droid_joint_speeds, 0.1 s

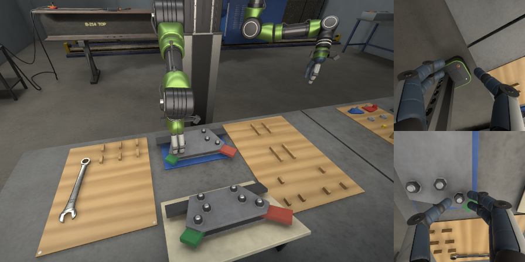R joints 7 34 36 -5 -108 -7, 563 -290 59, 3 0 -100, 100 0 3, 28, tips 0 -23 145, 12 23 147, -12 22 147. L joints 52 -6 108 40 -98 101, 349 452 164, -1 0 -100, 83 -56 0, 55, tips 0 37 146, 12 -35 146, -12 -36 146. Torso joints 843. Base. Camera 1049 -374 537, -73 24 -63, 29 96 4

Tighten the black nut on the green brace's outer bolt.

[-0.07, -0.03, -0.03, -0.32, 0.19, -0.53, 0.78, 0.000, 0.000, 0.000, 0.000, 0.000, 0.000, 0.000, 0.000, 0.000, 0.00, 0.00, 0.00, 0.00, 0.00, 0.00, 0.56, 0.000, 0.000, 0.000, 0.000, 0.000, 0.000, 0.000, 0.000, 0.000, 0.000, 0.000, 0.000, 0.00]
